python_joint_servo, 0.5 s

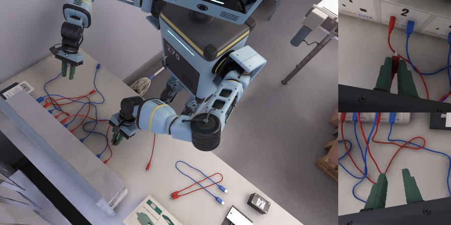R joints 111 60 -105 105 -100 51 -161, 546 -282 151, 44 25 -86, 50 -87 1, 27. L joints 112 25 -115 103 -119 70 -80, 537 116 110, 49 10 -87, 20 -98 0, 11. Torso joints 490. Base. Camera 685 452 1008, -42 -30 -86, -76 63 15
right.servo_j([1.930, 1.049, -1.839, 1.840, -1.739, 0.882, -2.807])
right.gripper.move(0.027)
left.servo_j([1.963, 0.431, -1.999, 1.802, -2.081, 1.219, -1.398])
left.gripper.move(0.011)
torso.move(0.490)
base.move(0.000, 0.000, 0.000)

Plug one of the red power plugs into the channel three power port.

right.servo_j([1.931, 1.048, -1.839, 1.841, -1.740, 0.882, -2.805])
left.servo_j([1.855, 0.135, -1.951, 1.364, -2.017, 1.171, -1.526])
left.gripper.move(0.000)
